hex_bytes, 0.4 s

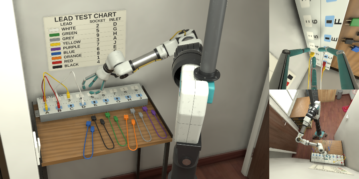R -216 1169 1748, -54 80 27, -25 15 -96, 34, tips 0 -24 199, 20 12 199, -21 12 199. Base. Camera 2116, 2 56 83, 100 -3 0

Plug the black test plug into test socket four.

9ABA447B29F97391B5CDF800800800800800800800800800800800800
